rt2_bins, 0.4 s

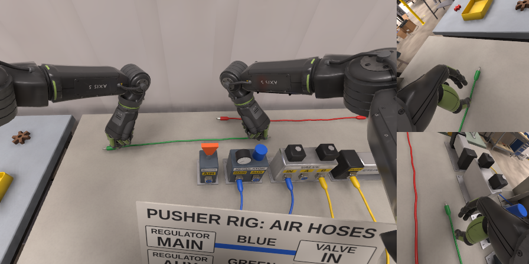R 509 -193 65, 17 2 -99, -67 -73 -13, 30, tips 15 24 124, 24 69 125, 6 69 125, -10 40 67, -21 39 60. L 492 236 63, 17 2 -98, 80 -59 13, 29, tips 15 -25 124, 24 -69 125, 6 -69 125, -10 -40 66, -21 -39 59. Base. Camera 100 -1 598, 61 -1 -80, -2 -100 0

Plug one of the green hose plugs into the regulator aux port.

0 122 106 123 129 143 61 176 128 128 128 128 128 128 128 128 128 128 128 128 128 128 128 112 149 122 124 142 218 176 128 128 128 128 128 128 128 128 128 128 128 128 128 128 128 128 128 128
